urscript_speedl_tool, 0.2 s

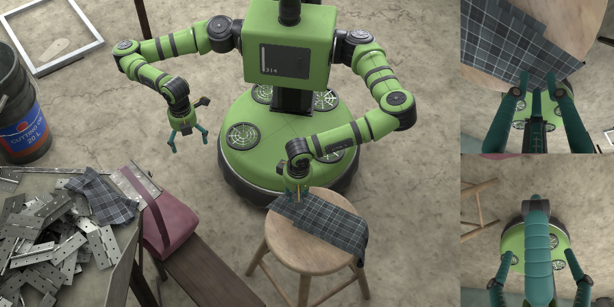R -225 1331 1017, 2 100 -4, -97 3 23, 102. L 105 1376 827, 0 100 1, -90 0 -43, 31. Camera 1872, -6 81 58, 100 7 0

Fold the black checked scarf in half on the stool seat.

speedl(in_tool([-0.017, 0.090, 0.023, -0.05, -0.08, 0.00]), a=5) # right
rq_move(1) # right
speedl(in_tool([-0.015, 0.011, 0.026, 0.00, 0.00, 0.00]), a=5) # left
rq_move(178) # left
